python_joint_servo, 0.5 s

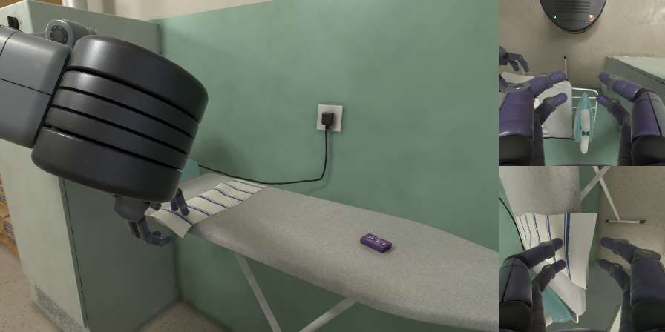R joints 55 68 -82 131 -157 67 79, 539 -176 877, 67 -2 -75, -74 3 -67, 62, tips 22 -41 176, 22 40 176, -22 40 176, -22 -40 176. L joints 92 50 -86 113 -87 95 154, 478 89 1075, 0 0 -100, 0 100 0, 55, tips 22 37 176, 22 -37 176, -22 -37 176, -22 37 176. Torso joints 684. Camera 67 -763 1240, 79 55 -27, 58 -82 1
right.servo_j([0.966, 1.181, -1.434, 2.284, -2.749, 1.172, 1.378])
right.gripper.move(0.062)
right.move_thumb(0.022, -0.041, 0.176)
right.move_index(0.022, 0.040, 0.176)
right.move_middle(-0.022, 0.040, 0.176)
right.move_ring(-0.022, -0.040, 0.176)
left.servo_j([1.600, 0.871, -1.496, 1.978, -1.517, 1.653, 2.683])
left.gripper.move(0.055)
left.move_thumb(0.022, 0.037, 0.176)
left.move_index(0.022, -0.037, 0.176)
left.move_middle(-0.022, -0.037, 0.176)
left.move_ring(-0.022, 0.037, 0.176)
torso.move(0.684)

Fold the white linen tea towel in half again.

right.servo_j([0.992, 1.163, -1.413, 2.235, -2.696, 1.155, 1.334])
right.gripper.move(0.052)
right.move_thumb(0.022, -0.034, 0.176)
right.move_index(0.022, 0.034, 0.176)
right.move_middle(-0.022, 0.034, 0.176)
right.move_ring(-0.022, -0.034, 0.176)
left.servo_j([1.605, 0.872, -1.505, 1.979, -1.515, 1.647, 2.683])
left.move_middle(-0.022, -0.036, 0.176)
torso.move(0.686)
